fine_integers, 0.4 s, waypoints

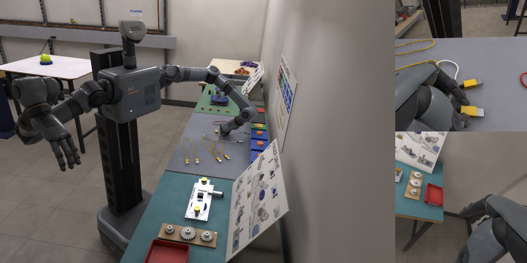R 370 -526 316, 0 0 -100, 100 0 0, 96, tips 17 -13 122, 29 106 123, 6 107 125, -18 107 121. L 357 450 15, -32 39 -86, 62 77 12, 0, tips 15 -34 123, 24 -57 124, 6 -44 71, -13 -41 63. Base. Camera 1127 -828 789, -54 70 -46, 78 63 4
36983,-52598,31567,22215,22214,7,9600,1685,-1263,12196,2906,10596,12349,560,10688,12460,-1797,10679,12108,35685,45037,1513,-8481,-25312,-3910,10,1470,-3384,12308,2440,-5698,12431,560,-4390,7118,-1323,-4075,6298,0,0,0

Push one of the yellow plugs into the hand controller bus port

37038,-52573,31564,22216,22215,-1,9600,1683,-1258,12197,2905,10594,12351,560,10686,12460,-1797,10676,12109,35690,44922,1512,-8513,-25310,-3866,0,1984,-6092,11186,2240,-3098,11131,560,-4394,6700,-1325,-4076,5892,-2,0,1
